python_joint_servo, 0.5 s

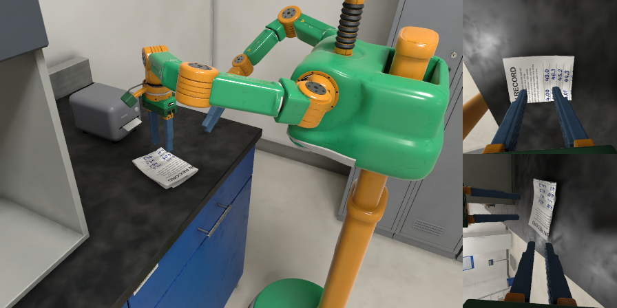R joints 102 33 -129 103 10 18 -18, 367 52 88, 5 86 -50, -4 -50 -86, 15. L joints 105 37 -108 79 104 -83 -63, 427 186 88, 1 -1 -100, 98 -22 1, 40. Torso joints 782. Camera -62 835 610, 34 -75 -57, -90 -44 4
right.servo_j([1.779, 0.583, -2.259, 1.797, 0.171, 0.322, -0.307])
right.gripper.move(0.015)
left.servo_j([1.840, 0.646, -1.889, 1.376, 1.810, -1.456, -1.108])
left.gripper.move(0.040)
torso.move(0.782)

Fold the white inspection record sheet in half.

right.servo_j([1.779, 0.582, -2.259, 1.797, 0.171, 0.320, -0.306])
left.servo_j([1.688, 0.489, -1.895, 1.340, 1.736, -1.327, -0.977])
left.gripper.move(0.045)
